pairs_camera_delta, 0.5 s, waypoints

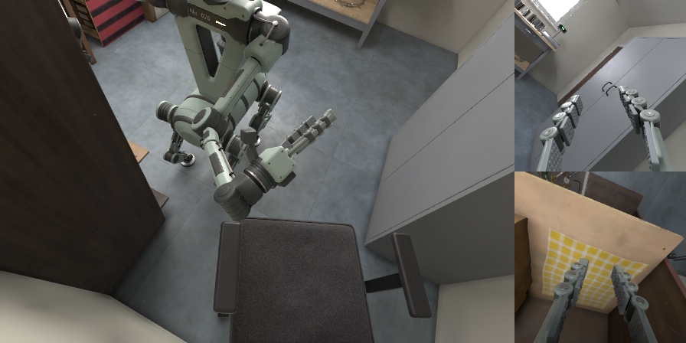R -560 -191 816, -24 75 61, 94 33 -4, 38. L 128 -104 541, 71 -67 22, 31 2 -95, 58. Camera 1373, 14 -49 -86

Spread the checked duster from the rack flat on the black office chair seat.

R: position x=-72 y=+10 z=+18 rotation rx=-3.0 ry=-1.6 rz=-0.6 grip=-4 | L: position x=-108 y=-42 z=+27 rotation rx=+15.5 ry=+23.9 rz=-20.7 grip=-13
